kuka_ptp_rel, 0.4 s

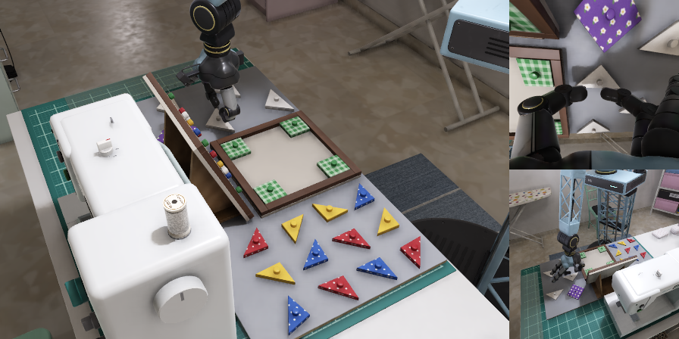R joints -28 63 -10 103 23 13 28, 664 200 70, 7 -4 -100, 89 -45 8, 21, tips 0 -23 157, 30 124 157, 0 21 160, -30 124 157. Torso joints 671. Camera 7 1019 863, 41 -60 -69, -84 -55 -2

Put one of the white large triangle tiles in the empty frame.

PTP_REL {A1 1.96, A2 2.05, A3 1.23, A4 -1.81, A5 -2.28, A6 -1.17, A7 -3.58}
GRIP(20.9)
